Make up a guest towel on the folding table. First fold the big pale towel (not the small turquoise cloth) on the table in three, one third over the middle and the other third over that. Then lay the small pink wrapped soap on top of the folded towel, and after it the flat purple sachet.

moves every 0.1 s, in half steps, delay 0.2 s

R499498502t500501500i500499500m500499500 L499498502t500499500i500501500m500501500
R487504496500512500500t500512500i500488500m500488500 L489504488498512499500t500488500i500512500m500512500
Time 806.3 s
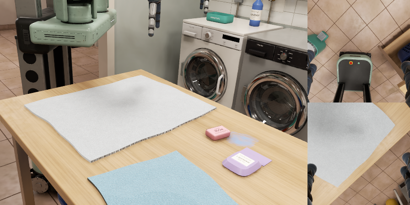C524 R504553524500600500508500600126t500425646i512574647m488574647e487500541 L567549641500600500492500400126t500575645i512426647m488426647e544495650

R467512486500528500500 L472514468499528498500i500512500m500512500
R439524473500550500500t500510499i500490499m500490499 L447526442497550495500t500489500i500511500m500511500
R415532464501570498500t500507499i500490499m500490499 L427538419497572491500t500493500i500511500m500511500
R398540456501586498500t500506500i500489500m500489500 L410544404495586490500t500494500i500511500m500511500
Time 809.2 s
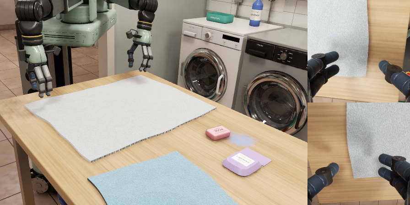C524 R413599483503600498567496426060t500461645i512538647m488538647e413537510 L490598553486596478433507574061t500540645i512462647m488462647e486538589

R501494502 L503498503
R503494503
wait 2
R501496502
hold
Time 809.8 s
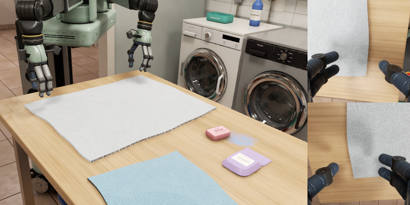C524 R414598484503600498567496426060t500461645i512538647m488538647e413537510 L490598553486596478433507574061t500540645i512462647m488462647e486538589

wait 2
R502500501 L502500501
R503504497 L504504499
R506508495 L505508497
R506510495 L507510496
R506510495498502499500 L506510495
R506510495 L506510495499500502500
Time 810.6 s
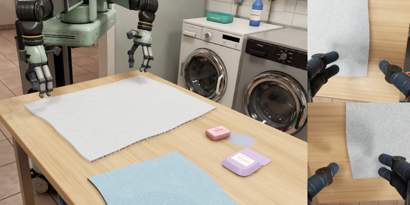C524 R414599483503600498567496426060t500461645i512538647m488538647e413538510 L490599553486596478433507574061t500540645i512462647m488462647e487539588

R505512497 L506512495
R504512499 L505512497
R504512501 L502512499
R502512501 L502512501
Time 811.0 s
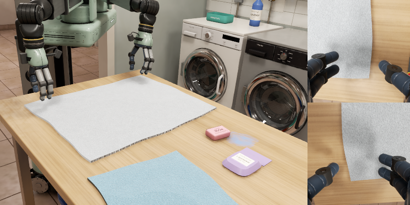C524 R415601482503600497567496426060t500461645i512538647m488538647e414539509 L491601552485596478433507574061t500540645i512462647m488462647e488541587

R502512501 L499514502
R502512501 L499514502
R501512502 L499514502
R501512502 L501514502
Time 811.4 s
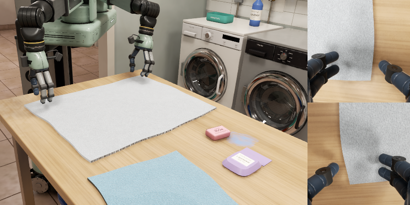C524 R415604482503600497567496426060t500461645i512538647m488538647e414541509 L491603551485596477433507574061t500540645i512462647m488462647e488543587

R499512502 L501514502
R499512502 L501512502
R499512502 L502512501
R501512502 L502512501
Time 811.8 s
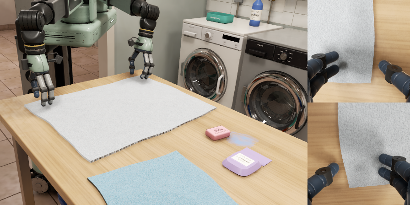C524 R415606482503600497567496426060t500461645i512538647m488538647e414543509 L491606552485596478433507574061t500540645i512462647m488462647e488545587

R502512501 L502514501
R502512501 L499514502
R501496502 L501498502
hold
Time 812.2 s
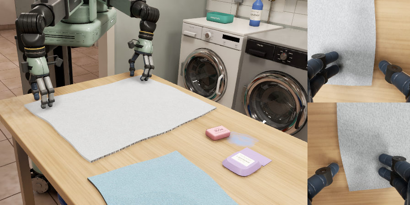C524 R415608482503600497567495426060t500461645i512538646m488538647e414544509 L491607551485596477433507574061t500540645i512462647m488462646e488546587

R502496501
hold
hold
Rm500501500
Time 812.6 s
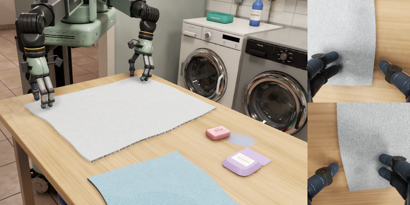C524 R415608482503600497567495426060t500461645i512538646m488538646e414544509 L491607551485596477433507574061t500540645i512462647m488462646e488546587

Lm500499500
R501500502 L500502500
R501502502i500501500 L500504500m500499501
R501504502 L500506500
L500506500
R502502501 Lm500498500
Ri500501501
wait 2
Rt500505500i500495500m500495500 L500506500t500495500i500505500m500504500
Lm500505500
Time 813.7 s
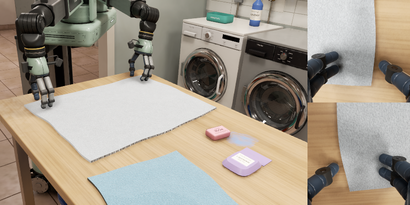C524 R415608482503600496567495426061t500461645i512538647m488539646e414544509 L491607551485596478433507574061t500540645i512462647m488462646e488546587

Rt500505500i500495500m500495500 Li500505500
Rt500505500i500495500m500495500 Lt500495500i500505500
Rt500505500i500495500m500495500 Lt500495500i500505500m500505500
Rt500505500i500495500m500495500 Li500505500
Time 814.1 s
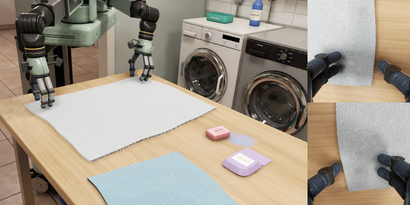C524 R415608482503600496567495426053t500466645i512536647m488535647e414544509 L491607551485596478433507574055t500537645i512467647m488463646e488546587

R499504502501500502500t500505500i500501500m500495500 Lt500495500i500505500m500500501
Rt500505500i500501500m500495500 Lt500495500i500505500
Rt500505500m500495500 Li500505500
Rt500505500m500499500 Lt500495500i500505500
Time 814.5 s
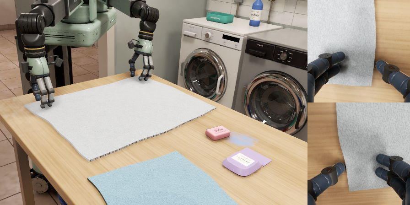C524 R415608482503600496567495426045t500471645i512535646m488533647e414544509 L491607551485596477433507574049t500534645i512473647m488463647e488546587

Rt500505500 Lt500495500i500505500
R501506502t500505500 Lt500495500i500505500
Rt500505500 Lt500495500i500505500
R502506501t500505500m500499500 Lt500495500i500505500
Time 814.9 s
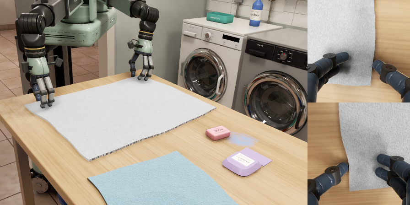C524 R415608482503600496567495426042t500476646i512535646m488533647e414544509 L491607551485596477433507574042t500529645i512479647m488463647e488546587

Rt500506500 Lt500495500i500505500
Rm500499500 Lt500495500i500505500
Rt500507499 L501508498t500495500i500505500
R502506499t500507499m500499500 Lt500495500i500505500
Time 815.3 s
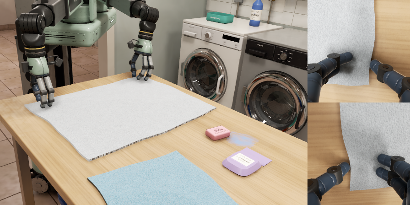C524 R415608482503600497567496426041t500478646i512536646m488534647e414544509 L491607551485596477433507574034t500524645i512484647m488463647e488546587

R502504499t500507499i500500501 L500506500t500495500i500505500
Rt500508497i500495499m500495499 Lt500495500i500505500
R502506499t500515494i500488498m500488498 Lt500495500i500505500
Rt500522489i500482496m500482496 L501508498t500495500i500506500
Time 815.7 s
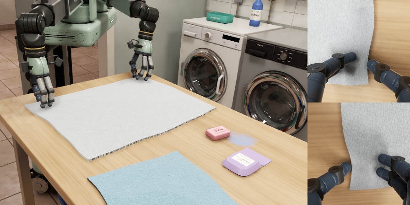C524 R415608482503600497567496426039t500480646i512537647m488535647e414544509 L491607551485596477433507574027t500520646i512490647m488462647e488546587

Rt500522490i500482497m500483496 Lt500494500i500506500m500501500
Rt500518492i500486497m500486497 L502506501t500494500i500506500
Rt500510497i500489498m500490498 L502506501t500494500i500505500
R501504502t500507498i500489498m500493499 Lt500493499m500501500
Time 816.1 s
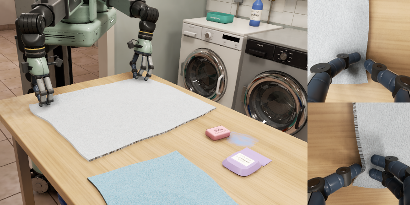C524 R415608482503600497567496426006t500499638i512524644m488518643e414545509 L491607551485596477433507574020t500516646i512496647m488462647e488546587

R501506502t500507498i500488498m500493499 Lt500493499
Rt500507498i500488498m500494499 L502508501t500493499m500501500
Rt500507498i500489498m500494499
R499504502t500506498i500490498m500494499 Lt500494499
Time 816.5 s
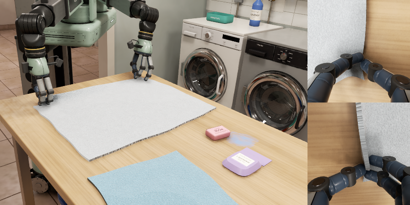C524 R415608482503600497567495426000t500503638i512520643m488514643e414545509 L491608551485596477433507574013t500510646i512499647m488462646e488547587

Rt500507497i500489498m500493498 Lt500494499
Rt500507497 Lm500500501
Ri500488498m500493498 Lt500494499
R501506502t500507497 Lt500494497i500506497m500505500
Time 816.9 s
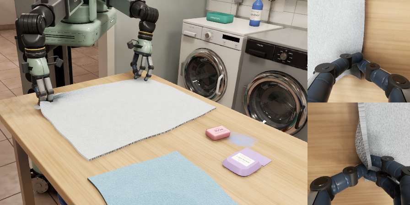C524 R415608482503600497567496426000t500504639i512520644m488512643e414545509 L491608551485596477433507574010t500507646i512498648m488461646e488547587

Rt500508497i500487497m500495499 Lt500486493i500512494m500512499
Rt500508496m500496499 Lt500480488i500518490m500519497
Ri500486497 Lt500481488
Rt500508496m500495499 Lt500483490
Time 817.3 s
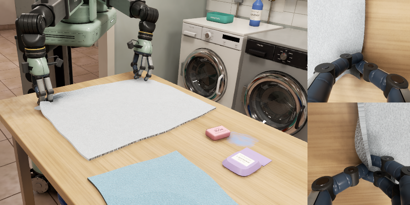C524 R415608482503600497567496426000t500506639i512520645m488509643e414545509 L491608551486596477433508574002t500501644i512499647m488465646e488547587

Rm500495498 Lm500511498
Ri500485496
Rt500509495m500495498 Lt500486492
Lt500486492
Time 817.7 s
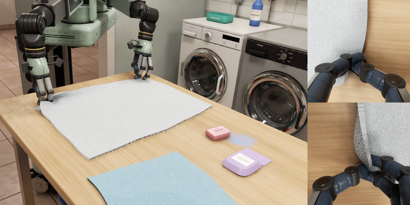C524 R415608482503600497567495426000t500506639i512520645m488509643e414545509 L491608551485596477433508574000t500498642i512500647m488475644e488547587

hold
Lt500485491m500506500
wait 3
R499490502 L499488502503500503500
R499474502 L501472502506500506500m500505499
R500456500i500484496 L502454501508500509500
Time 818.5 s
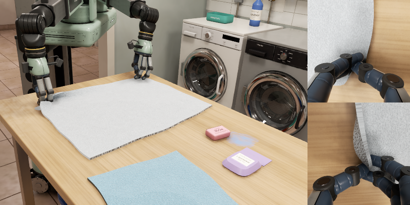C524 R415608482503600497567496426000t500506639i512520645m488509643e414544509 L491608551485596477433507574000t500496642i512499647m488479644e488547587

R501444502m500494498 L502444499510500509500t500486491
R501454502 L502454501m500501500
Rt500510495i500484495
Rt500510494m500494497 Lt500489492i500513491
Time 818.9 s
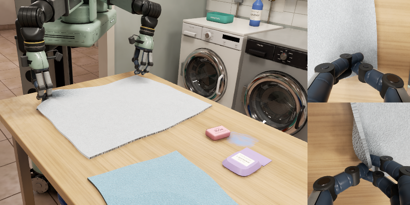C524 R415601482503600497567496426000t500506640i512520646m488508644e414539509 L491601551481597482433501574000t500496642i512499647m488482643e490541584

Rt500511494i500483494
Rm500493497 Lt500490493i500513492
Lt500497497i500508496m500495502
Lt500503500i500503498m500490502
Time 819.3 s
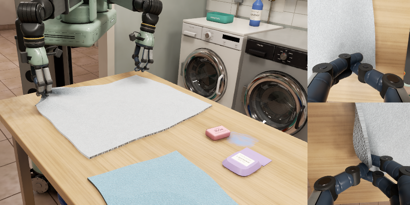C524 R415600482502600497567496426000t500506641i512520646m488508644e414538509 L491599551481597483433500574000t500495641i512498646m488483643e490539584

Lt500506501i500500499m500489502
Ri500482494 L499500502501500496500t500517503i500488502m500489502
L496500499504500495500t500530504i500474503m500489501
L494500498505500491500t500540503i500468503m500490501
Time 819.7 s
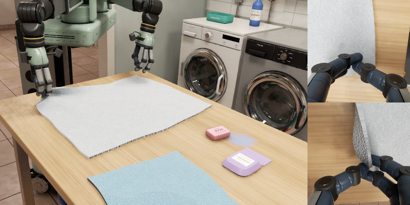C524 R415600482502600497567496426000t500506641i512520646m488508644e414538509 L491599551481597483433500574000t500501642i512497645m488472646e490539584

L492500498507500490500t500530500i500472500m500493500
L492502500508500488500t500516499
L490502499509500486500m500498500
L490502499509500486500
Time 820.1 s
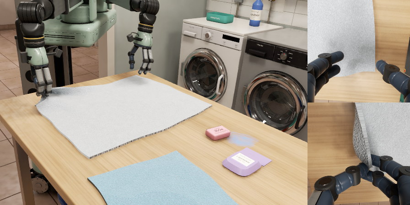C524 R415600482502600497567496426000t500506641i512520646m488508644e414538509 L490600551486598486433501574059t500539645i512464648m488463646e487539582

Rt500511493 L492502498509498486500
L492502498509498486500
L490502497510500488500t500499501i500501499
L490502499510500488500
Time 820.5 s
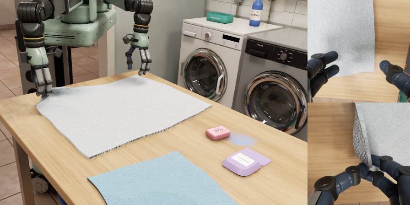C524 R415600482502600497567496426000t500506641i512520646m488508644e414538509 L489600550494599491433503574062t500541645i512461647m488462646e482539579

L492502500508500488500
L492502500507500490500
L494502500505500491500
hold
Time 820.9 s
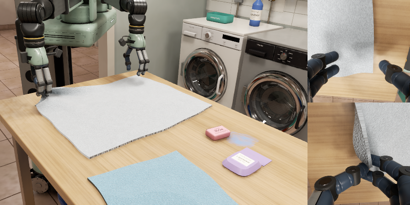C524 R415600482502600497567496426000t500506641i512520646m488508644e414538509 L487601550500600495433503574061t500540646i512462646m488462646e477539576

hold
hold
hold
L501510502
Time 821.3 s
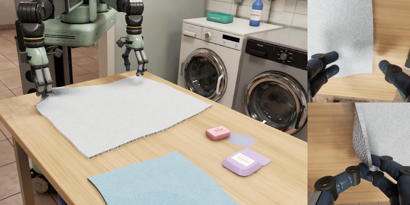C524 R415600482502600497567496426000t500506641i512520646m488508644e414538509 L487601550502600497433504574061t500540646i512462646m488462646e476539575

L501520502
L501530504
L499532504
L499528504
L499520502
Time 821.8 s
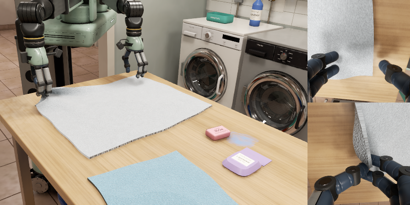C524 R415600482502600497567496426000t500506641i512520646m488508644e414538509 L487605550502600497433504574061t500540646i512462646m488462646e476543575

L501512502
hold
L501502502502500501500
hold
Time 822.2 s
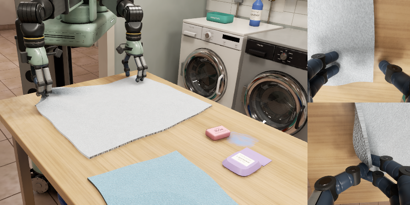C524 R415600482502600497567496426000t500506641i512520646m488508644e414538509 L486608550503600497433504574061t500540646i512462646m488462646e475545576

Li500499501
hold
Lt500495500i500505501m500505500
Li500505500
Lt500495500i500505500
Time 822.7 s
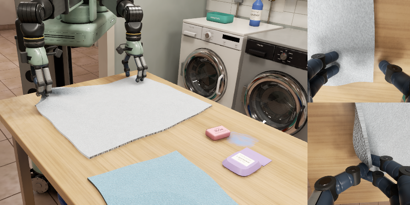C524 R415600482502600497567496426000t500506641i512520646m488508644e414538509 L486608550503600497433504574061t500539646i512462646m488462646e475545575

Lt500495500i500505500m500505500
Lt500495500i500505500m500505500
L499504504t500495500i500505500m500505500
Lt500495500i500499500m500505500
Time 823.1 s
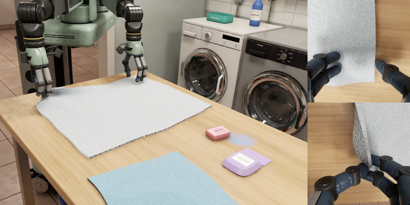C524 R415600482502600497567496426000t500506641i512520646m488508644e414538509 L487608550503600497433504574051t500533646i512465647m488466647e475545575

L499506502t500494500i500499500m500505500
Lt500494500m500505500
Lt500494500m500501500
Lt500494500
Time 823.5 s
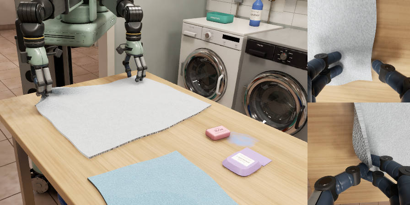C524 R415600482502600497567496426000t500506641i512520646m488508644e414538509 L487608550503600497433504574043t500527646i512466646m488468647e475545575

Lt500494500
Lt500494500
Lt500494500
Lt500494500
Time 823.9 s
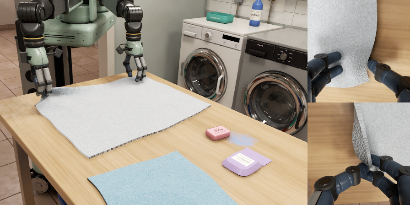C524 R415600482502600497567496426000t500506641i512520646m488508644e414538509 L486608550503600497433504574037t500521646i512466646m488468647e475545575

Lt500494500
L501506502t500494499m500501500
Lt500493499
Lt500493499m500501500
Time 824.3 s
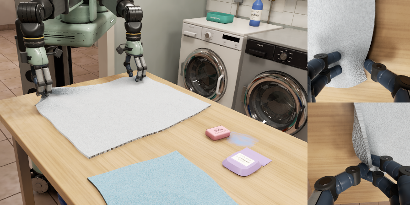C524 R415600482502600497567496426000t500506641i512520646m488508644e414538509 L486608550503600497433504574032t500515646i512466646m488467647e475545575

Lm500500501
Lt500494499
L501504502t500494499
Lt500494500m500501500
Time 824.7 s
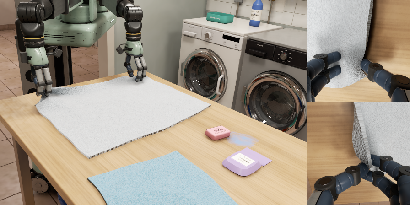C524 R415600482503600497567496426000t500506641i512520646m488508644e414538509 L486608550503600497433504574028t500510646i512465646m488466647e475545575

L501506502t500495497i500503500m500504499
Lt500487493i500511499m500512498
Lt500480488i500517497m500518496
Lt500481490i500518497m500518497
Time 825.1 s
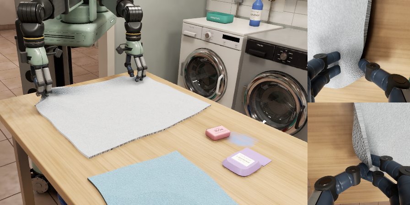C524 R415600482502600497567496426000t500506641i512520646m488508644e414538509 L487608550503600497433504574021t500505644i512466646m488468646e475545575

Lm500513497
Lt500490495i500512498m500511498
Li500512498m500512498
Lt500489494i500513498
Lm500512497
Lt500488493
L499502504502498501500i500514497m500513497
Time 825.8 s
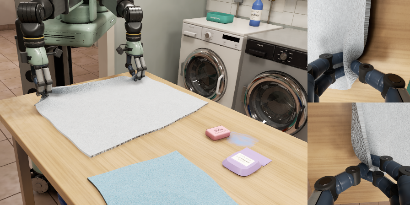C524 R415600482502600497567496426000t500506641i512520646m488508644e414538509 L487608550503600497433504574004t500496641i512474645m488476645e475545575

R501494498501496502500 L494488505505494506500
R499490496503490503500 L489472507507490511500t500488493
R497486489503484503500 L478456510509484519500m500513496
R495484484505480504500 L467448513511480524500t500487492i500514496m500513496
R492486477503476503500 L451452516510476528500t500486492
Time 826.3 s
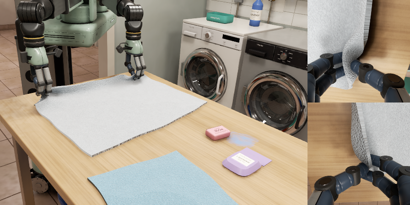C524 R415599481501600498570498428000t500506641i512520646m488508644e414537508 L485605551499600500430499571003t500496642i512474646m488477646e476542574

R492486470501474502500 L438462517510474528500
R491490468501474502500 L429474520508472530500
R490490465500474500500 L423482518506472529500i500515496
R490494465500474500500 L421488518504472528500m500514496
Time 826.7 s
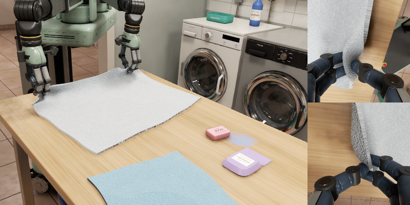C524 R413597477500600500579500438000t500506641i512520646m488508644e414536502 L476599553484599504422485560003t500496642i512474646m488477646e476538574

R490494465500474500500m500492497 L420492515504472528500
R490496465500474500500 L418496515502470528500
R492496466500474500500 L419498513502470528500t500485491
R492498466498474499500m500492496 L417498510500470527500
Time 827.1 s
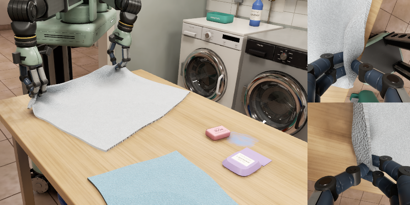C524 R411597471500600500587500450000t500507641i512519646m488508644e412535496 L462597555468595502417471548003t500496642i512475646m488477646e472538578

R493498469498476501500 L419498506498470527500
R494498473498480501500 L429498506497474522500
R496498478499484502500 L444498504497478518500i500515496
R498498487500488500500 L466498502498486512500
